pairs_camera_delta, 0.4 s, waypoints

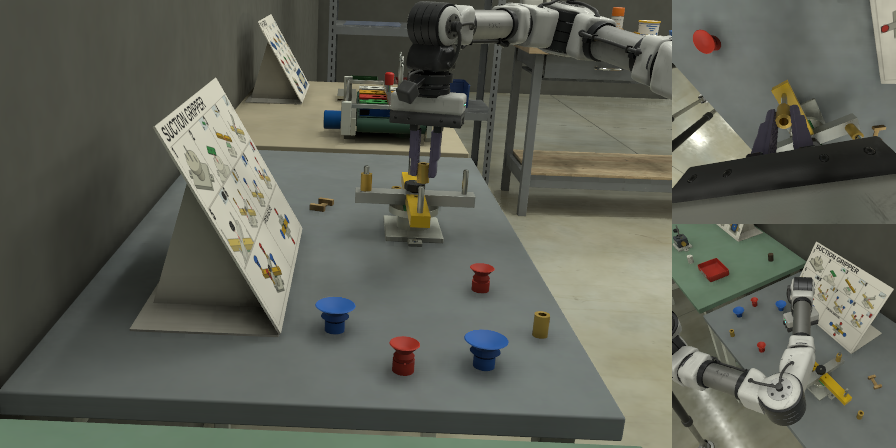R 140 -88 1257, -3 95 31, -96 -12 25, 18. Base. Camera 452, 3 -95 -31

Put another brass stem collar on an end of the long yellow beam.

position x=+0 y=+4 z=-1 rotation rx=+0.3 ry=+0.1 rz=-0.1 grip=-18 | base forward=+0 left=+0 turn_left=+0.0
